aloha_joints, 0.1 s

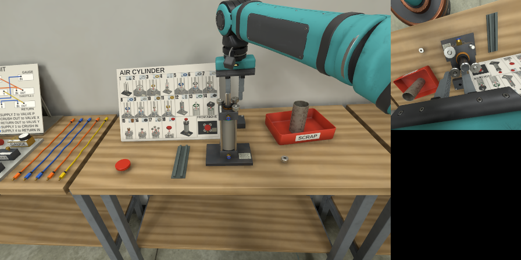R joints -11 -4 92 0 92 26, 601 109 226, 0 0 -100, 25 97 0, 26. Base. Camera -18 317 539, 83 -10 -56, -17 -98 -9
[-0.200, -0.071, 1.604, -0.001, 1.608, 0.457, 0.23, 0.000, 0.000, 0.000]

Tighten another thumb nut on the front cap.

[-0.198, -0.070, 1.603, -0.001, 1.609, 0.603, 0.17, 0.000, 0.000, 0.000]
